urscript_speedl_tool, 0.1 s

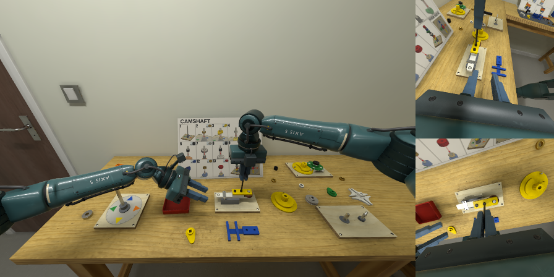R 129 351 380, 0 100 -1, 100 0 2, 4. L -13 389 336, 85 53 1, 1 0 -100, 30. Base. Camera 1313, 0 46 89, 100 0 0

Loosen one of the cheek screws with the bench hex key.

speedl(in_tool([0.000, 0.001, 0.012, 0.00, 0.00, 0.00]), a=5) # right
rq_move(254) # right
speedl(in_tool([0.000, 0.000, 0.000, 0.00, 0.00, 0.00]), a=5) # left
rq_move(186) # left
set_base([0.000, 0.000, 0.00])
